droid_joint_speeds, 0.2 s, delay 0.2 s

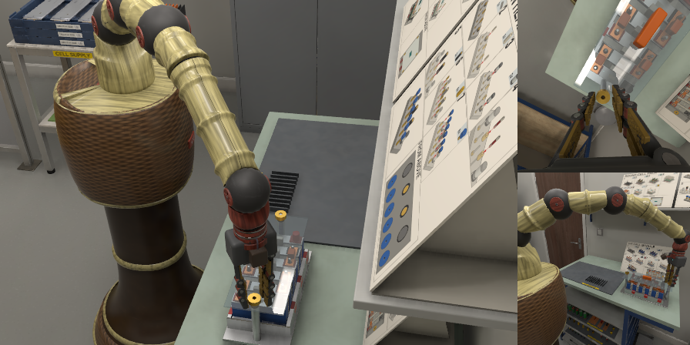R joints 54 60 14 44 0 61 5, 508 -654 146, 0 0 -100, 86 52 0, 34. Torso joints 407. Base. Camera 707 -1544 1136, -16 79 -59, 99 16 -4

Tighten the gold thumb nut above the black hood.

[0.00, 0.00, 0.00, 0.00, -0.01, 0.00, -2.00, 0.74, 0.000, 0.000, 0.000, 0.00]
